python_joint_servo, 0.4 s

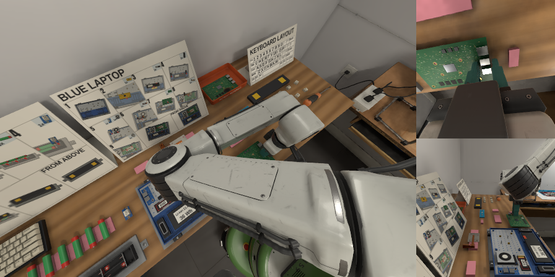R joints -45 59 122 134 -47 -92 -98, 489 -127 27, 0 0 -100, 0 -100 0, 27. Torso joints 493. Base. Head -35 68. Camera 489 162 569, 31 -22 -93, -57 -82 0
arm.servo_j([-0.787, 1.023, 2.128, 2.344, -0.814, -1.613, -1.706])
arm.gripper.move(0.027)
torso.move(0.493)
base.move(0.000, 0.000, 0.000)
head.move(-0.610, 1.185)

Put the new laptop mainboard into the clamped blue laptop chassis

arm.servo_j([-0.788, 1.023, 2.131, 2.340, -0.811, -1.608, -1.703])
arm.gripper.move(0.000)
